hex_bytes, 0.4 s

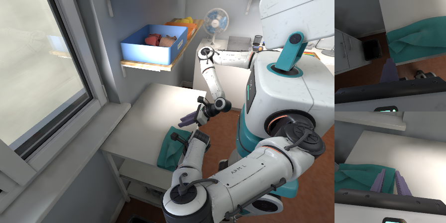R 66 663 654, -69 68 25, 34 0 94, 34. L 33 710 401, -26 96 13, 40 -1 92, 0. Base. Camera 1545, -2 66 75, 100 2 0

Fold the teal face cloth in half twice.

800800800800800800BBA9217F37BF6B36EAA39C86800800800
